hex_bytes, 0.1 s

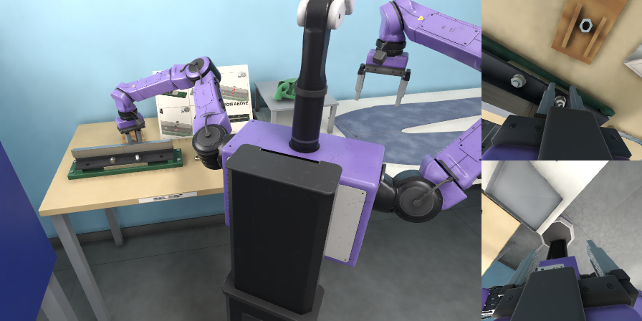R 372 359 833, 0 100 0, 91 0 -42, 94. L -426 668 1107, 0 100 0, 84 0 54, 27. Base. Camera 1527, -1 56 83, 100 1 0

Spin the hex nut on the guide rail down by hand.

8008008008008008000007C37FC8007FF7FE7DEB67800800800
